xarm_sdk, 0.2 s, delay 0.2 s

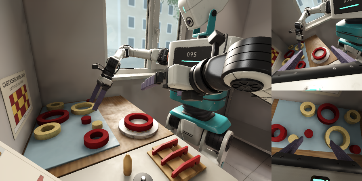R 517 -349 941, 46 -11 -88, -21 -98 1, 120. L 419 60 1101, -34 -86 -38, -88 43 -19, 128. Base. Camera 752 323 1209, -61 -75 -26, -78 62 2
right.set_servo_cartesian([517.0, -348.9, 940.6, 179.6, -28.1, -12.1])
right.set_gripper_position(800)
left.set_servo_cartesian([419.0, 60.0, 1101.1, -153.9, -64.9, -139.9])
left.set_gripper_position(850)
base.move(0.0, 0.0, 0.0)

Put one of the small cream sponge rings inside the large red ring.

right.set_servo_cartesian([568.7, -440.3, 941.9, 179.5, -29.7, -18.6])
left.set_servo_cartesian([419.0, 59.9, 1102.4, -153.8, -64.9, -140.0])
base.move(-0.2, 0.0, 0.0)
